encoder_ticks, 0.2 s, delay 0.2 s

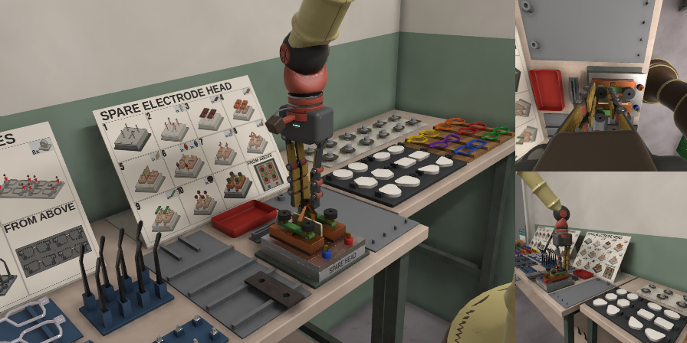R joints -7 23 32 85 0 40 68, 625 78 923, 0 0 -100, -87 -49 0, 23. Torso joints 259. Base. Camera -192 401 1342, 89 -25 -38, -29 -96 -5
1964,2307,2412,3011,2046,2507,2822,23,259,0,0,2048

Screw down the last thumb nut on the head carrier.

1963,2309,2410,3007,2047,2512,3404,15,259,0,0,2048
